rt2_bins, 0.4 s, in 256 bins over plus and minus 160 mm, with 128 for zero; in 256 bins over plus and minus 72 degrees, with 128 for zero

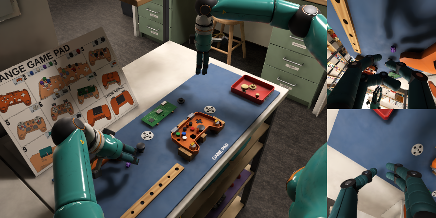R 629 -285 102, 0 0 -100, -61 79 0, 19, tips 0 -19 146, 12 18 147, -12 17 147. L 565 151 60, -18 -61 -77, 95 10 -29, 0, tips 0 19 138, 12 -7 147, -12 21 97. Base. Camera 147 525 720, 47 -58 -66, -78 -63 0

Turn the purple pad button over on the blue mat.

0 128 128 128 128 128 128 215 128 128 128 128 128 128 128 128 128 133 123 128 162 117 98 254 128 128 128 128 128 128 128 128 128 128 128 128
